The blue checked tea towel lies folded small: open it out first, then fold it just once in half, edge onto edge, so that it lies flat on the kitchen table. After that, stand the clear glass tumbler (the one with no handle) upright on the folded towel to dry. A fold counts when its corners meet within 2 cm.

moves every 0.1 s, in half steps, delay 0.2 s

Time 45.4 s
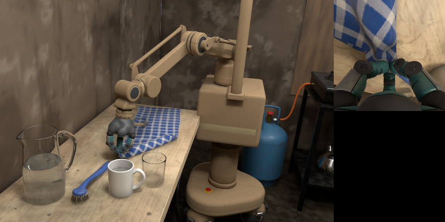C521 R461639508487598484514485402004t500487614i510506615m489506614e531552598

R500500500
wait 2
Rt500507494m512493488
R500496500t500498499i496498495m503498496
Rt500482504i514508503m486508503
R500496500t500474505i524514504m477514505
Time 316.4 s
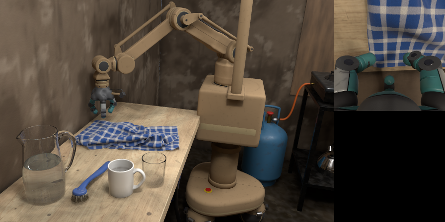C521 R431631587500600500429500429056t500462619i533519620m467519620e514529630

R497510500500478500500
R496508501500478500500
R497508503500478500500
R499508501500478500500
R499508501500476500500
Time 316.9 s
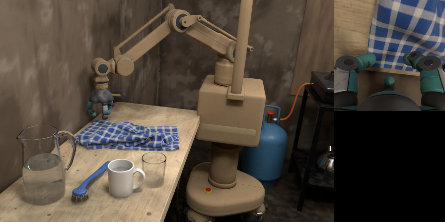C521 R430634587500600500448500415056t500462619i533519620m467519620e513532630

R497508503500476500500
R497508503500478500500
R497508500500478500500
R497510500500478500500
R497514500500482500500
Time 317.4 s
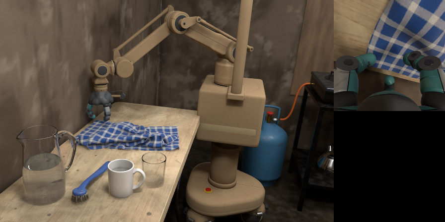C521 R429637587500600500466500406056t500462619i533519620m467519620e512534630

R496518501500486500500
R496524501
R496528501
R497524503
R499516501
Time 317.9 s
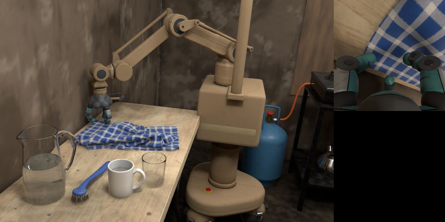C521 R428642588500600500478500402056t500462619i533519620m467519620e510538630

R500506500
hold
hold
Rt500503500i497498500m503498500
Rt500504500i496498500m504498500
Rt500504500i496498500
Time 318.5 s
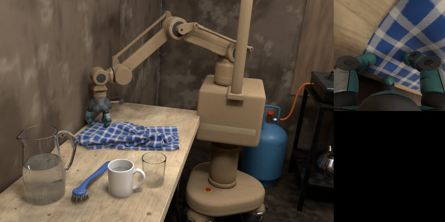C521 R427645588500600500478500402056t500462619i533519620m467519619e510540629

Rt500505500i496497500m504498500
Rt500504499i495497498m505497498
Rt500511496i486492493m514492493
Rt500516491i479488486m521488486
Rt500513493i484491489m517490489
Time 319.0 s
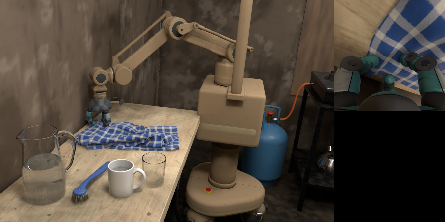C521 R427645588500600500478500402040t500470618i526515618m474515618e510540629

Rt500505497i493496496m507496496
Rt500498503i503502504m497502504
Rt500495505i507504507m493504507
Rt500495505i507504507m493504507
Rt500496503i506503505m494503505
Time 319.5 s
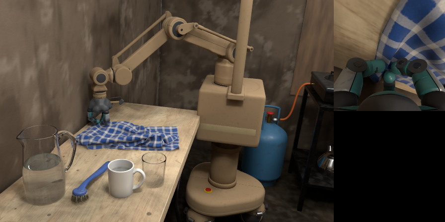C521 R427645588500600500478500402014t500480614i514508612m486508612e510540629

hold
Rt500498501m497502502
Ri502501501
Ri502501501m498501501
Rt500499501i502501501m498501501
Ri502501501
R501500504t500499501
R503500511
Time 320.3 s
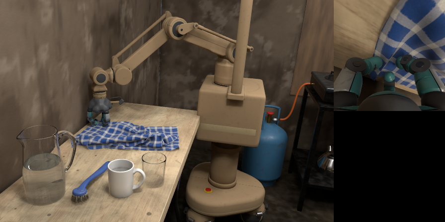C521 R427645588500600500478500402030t500474619i522512618m478512618e510540629

R505500518
R505500521
R503500520
R503500520
R503500517
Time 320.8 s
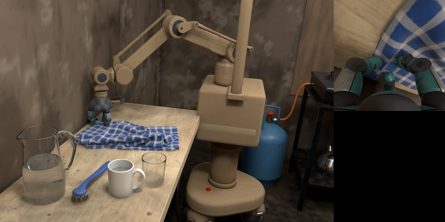C521 R428645591500600500478500402031t500474619i522513619m478513619e510537631

hold
hold
hold
R500498500t500501500i499499500m501499500
R500496500t500506497i492495496m508495496
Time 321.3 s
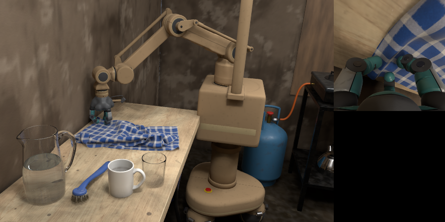C521 R429645594500600500478500402031t500474619i522513619m478513619e510536632

Rt500513493i484491489m515491489
R501496501t500516489i480488483m520489483
R500494503t500512492i485491487m515491487
R500490503i492495494m508495494
R501484504t500505497
R501478504
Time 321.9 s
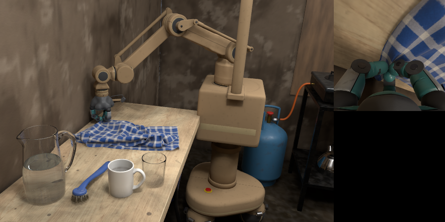C521 R428644594500600500478500402003t500486612i509505610m491505610e510535632

R501472504t500506497i493496494m508496494
R503470506m508495493
R502470507t500507496i492496493
R502474507m509495492
R501484504t500507495i492495492
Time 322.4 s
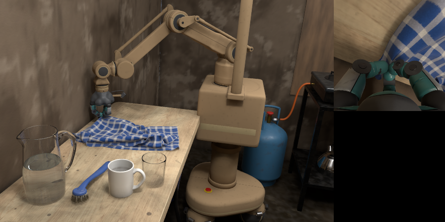C521 R429638595500600500478500402002t500486614i508505611m491505612e512530634

Rt500508495
Rm509495491
Rt500508494i491495491
Rm510494491
Rt500509494
R500498500m510494490
R499488496i491495491
R498474493m511494489
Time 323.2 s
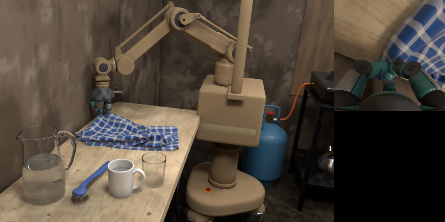C521 R429635596500600500478500402000t500486615i507504612m491505613e512529634

R498466490
R500466492
R498468490
R500470492t500510493
R500480494
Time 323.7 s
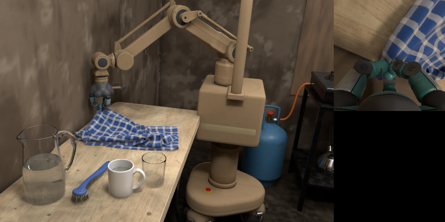C521 R428627594500600500478500402000t500486615i507504612m491505613e514526634

R499490499
Ri491495491
Rt500510492
R501500501
Rt500509493m511494489
R503490497t500505496i496498496m506496495
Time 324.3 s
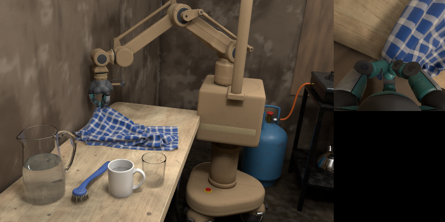C521 R428625593500600500478500402000t500487615i507504612m491505613e515525634

R504478493t500502499i499500500m502499499
R505472489t500500501i502501502m500500501
R505472489t500499501i504502503m498501502
R504478493t500498501i504503504m497502503
Rt500497502i504502505m497502504
Rt500497502
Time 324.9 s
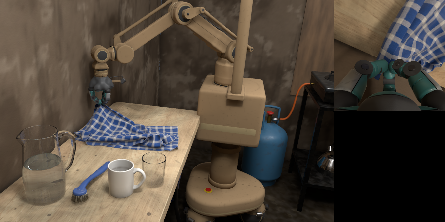C521 R429619591500600500478500402004t500486616i509505615m490506615e517522634

Ri503501503m498501503
Rt500497502i503502504m497502504
Rt500502502i500500503m500500503
Rt500503501i498499501m502499501
Rt500505500
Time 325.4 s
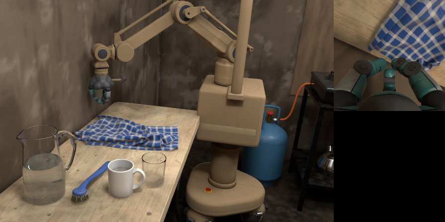C521 R429619591500600500478500402014t500482619i515509621m485509621e517522634

Rt500506499
Rt500506499i498499499m502499499
Rt500505499
Rt500504499
hold
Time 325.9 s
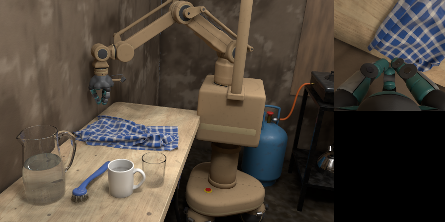C521 R429619591500600500478500402006t500488620i512507621m488507621e517522634

Rt500502499
Ri501501500m499500500
Rt500499500i503502502m497502502
Rt500501499i500500501m500500501
Ri499499500m501499500
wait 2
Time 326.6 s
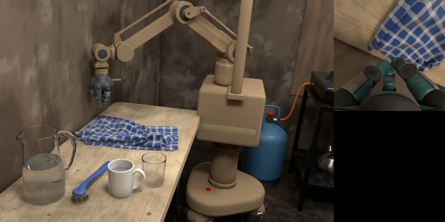C521 R429619591500600500478500402006t500491618i514508622m486508622e517522634

hold
hold
Rt500498501i501500500m499501500
hold
Rm499501501
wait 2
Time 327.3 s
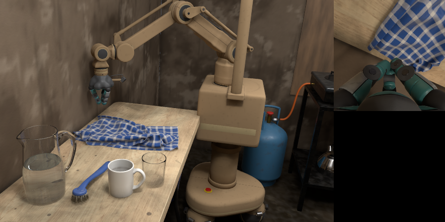C521 R429619591500600500478500402004t500491618i512507621m488507621e517522634

Rm501499500
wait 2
R518500493500510500500t500498501i503502501m499501500
R537502482500520500500t500489504i510506503m491505502
R552502475500528500500t500477503i517510502m484509501
R559504474500532500500t500474500i521512500m479512499
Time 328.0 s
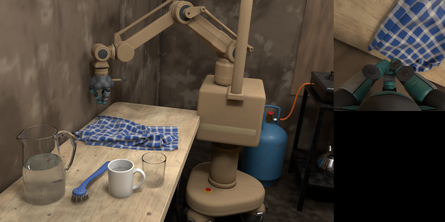C521 R432619590500600500474500404004t500489619i511506621m488507621e518520633

R563504472500534500500i518510499
R562504471500534500500i513507498m488507498
R562504471500534500500i507504498
R562504471500534500500
R565504471499534499500
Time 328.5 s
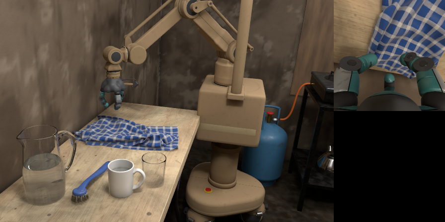C521 R447620582499600500447500415052t500463620i531518621m469518620e526514630

R563504472499534499500
R562504471500534497500
R562504471501534499500
R562506471500534500500
R562504471500534500500
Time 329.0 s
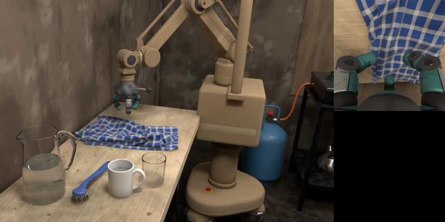C521 R462622575500600500425500434056t500462620i533519620m467519620e531510627

R562504471499536499500
R562506471499534499500
R562508474500534500500
R562510474500534500500
R556510477500532500500
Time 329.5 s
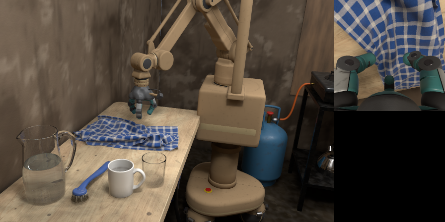C521 R478623567500600500408500460056t500462620i533519620m467519620e538507623

R552512478500530500500
R551514479499528499500
R551518479499528499500
R551518479501528499500
R551518479501528499500
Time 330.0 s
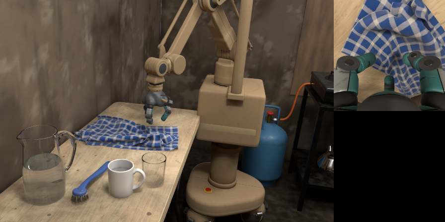C521 R492626561499600500401500488056t500462620i533519620m467519620e543506619

R551518479500528500500
R548518482499528499500
R539514485499522499500
R528510488500516500500
R517504494500510500500
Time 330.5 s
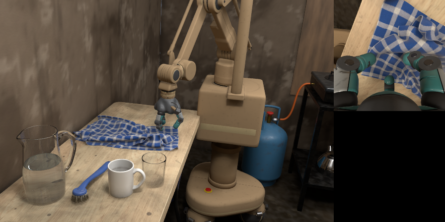C521 R505632556500600501401500514056t500462620i533519620m467519620e547508614

hold
R500500500
hold
Rt500503500i498499500m502499500
R500500500500508500500t500502499i498499499m503498499
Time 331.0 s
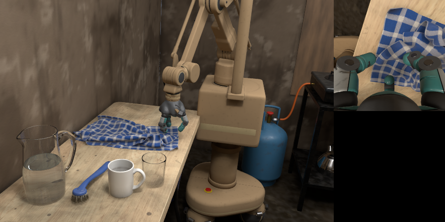C521 R509633554500600500402500522056t500462620i533519620m467519620e549508613

R500502500500516500500t500506498i492496497m508495497
R499504501500520500500t500501500i499500500m501499500
R499504501500520500500t500504499i496498499m504498498
R497504500500520500500t500499501i501501501m498501501
R499504499500520500500
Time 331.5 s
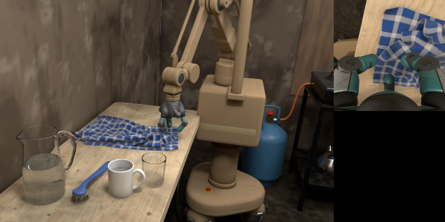C521 R509634554500600500405500531046t500466619i529517618m472516619e548509612

R500502500500522500500
R500502500500522500500
R500504500500520500500t500499500
R499504501500520500500
R499504501500522500500
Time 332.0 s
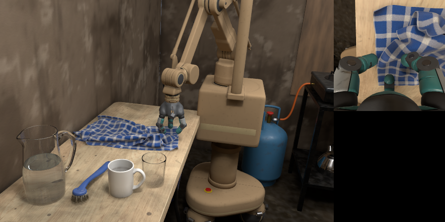C521 R509635554501600500413500550049t500465620i530517619m470517619e548510612

R500504500500522500500
R500504500500520500500
R500502500500520500500
R499502501500520500500
R499504499500520500500
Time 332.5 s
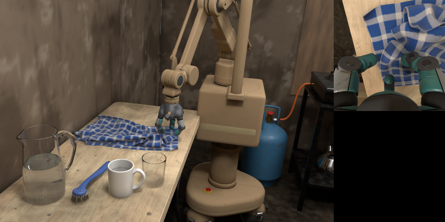C521 R508636554501600500424500566049t500465620i530517619m470517619e547510611

R499504499500522500500
R500506500500520500500
R499514501499514501500
R499522501
R500526500500502500500
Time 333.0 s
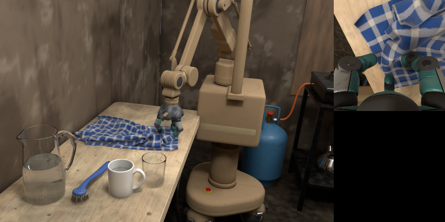C521 R508637554501600500437500578049t500465620i530517619m470517619e547511611

R500526500
R500516500
R500506500
hold
hold
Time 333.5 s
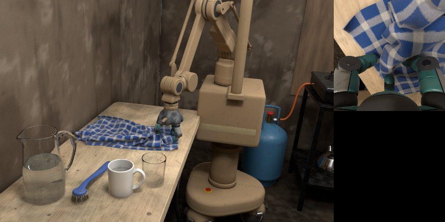C521 R508643554500600500439500579049t500465620i530517619m470517619e545515608

Rt500502500i499500500m501499500
Rt500505500i496498500m504498500
Rt500509500i493496500m507496500
Rt500511500i491495500m509495500
Rt500503499i497498499m504498499
Rt500508496i489494494m511493494
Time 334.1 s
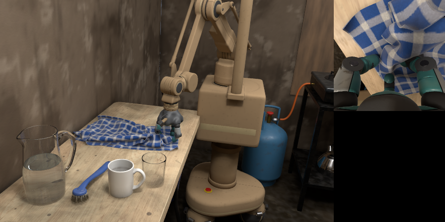C521 R508643554500600500439500579037t500472620i525515620m475515620e545515608

Rt500502500i499499500m502499500
Rt500502501i498499501m502499501
Rt500498501i502501501m499501501
Rt500507496i491495495m510494494
Rt500514491i483490487m517490486
Ri485491489m515491488
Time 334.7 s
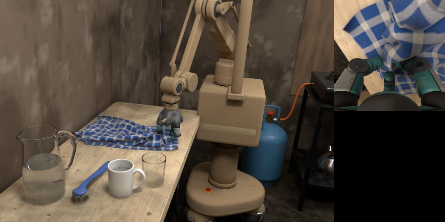C521 R508643554500600500439500579027t500476619i521512618m480512619e545515608

Rt500506497i491495494m508495494
Rt500500501i499499500m501500501
Rt500498502i501500501m499501502
Ri500500501
Rt500504498i494497496m505497496
Rt500508494i491495491m509495491
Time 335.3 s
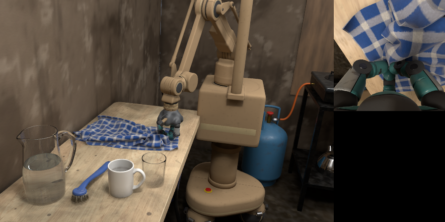C521 R508643554500600500439500579003t500486614i510506612m491505612e545515608

R500500500i491495491m509495491
Rt500507495m509495492
R500498503i491495492
R502492507
R500486511t500508495m509495491
R500482514i490495491
R500480514
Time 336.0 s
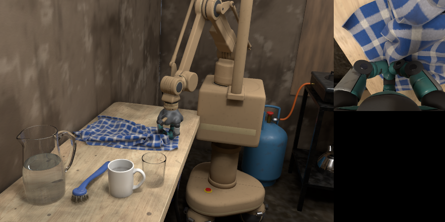C521 R508642555500600500439500579001t500487614i509505612m493504612e545515609

R500478517t500508494
R500476517i490494490
R500478517
R500486511
hold
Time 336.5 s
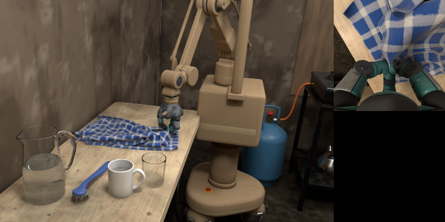C521 R508637559500600500439500579000t500487614i509505613m492504612e547509613

hold
hold
R502494521
R502486544
R504482557501500499500
R504482557
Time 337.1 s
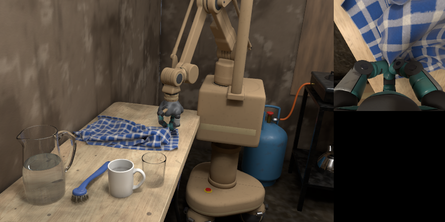C521 R508635564500600500439500579000t500487614i509505613m492504612e547506616

R502484555
R504484557
R504486557501500499500
R504490554
R502494552
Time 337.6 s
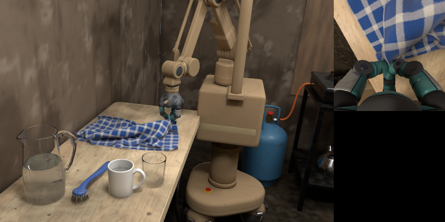C521 R509631577501600500439500579000t500487614i509505613m492504612e548501623

R502498552
R501500551501500499500
R501502548
R502502549
R502502549503500500500
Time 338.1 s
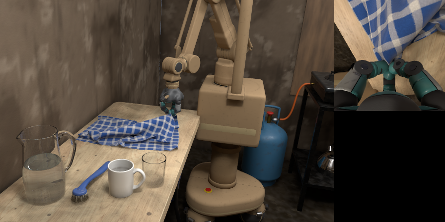C521 R509630592502600501439501579000t500487614i509505613m492504612e547497630

R502502549
R502504547
R501504545501500499500
R501502540
R502500524
